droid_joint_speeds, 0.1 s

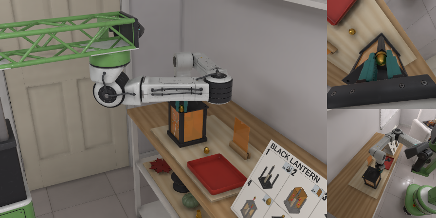R joints 36 91 -91 113 -90 89 -159, 699 142 213, 0 0 -100, -83 55 0, 24. Torso joints 438. Base. Camera -63 -1167 949, 41 80 -44, 89 -46 -1

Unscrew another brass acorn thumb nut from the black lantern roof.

[0.00, 0.00, 0.00, 0.00, 0.00, 0.00, 0.00, 1.00, 0.000, 0.000, 0.000, 0.00]
